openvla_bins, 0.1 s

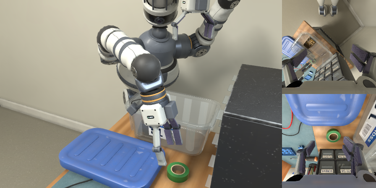R 73 149 652, 26 92 30, 44 -39 81, 83. L 179 -195 858, 0 90 43, 95 -13 29, 120. Camera 511, 0 -90 -44

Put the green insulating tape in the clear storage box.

129 131 129 127 128 127 176 128 128 128 128 128 128 255
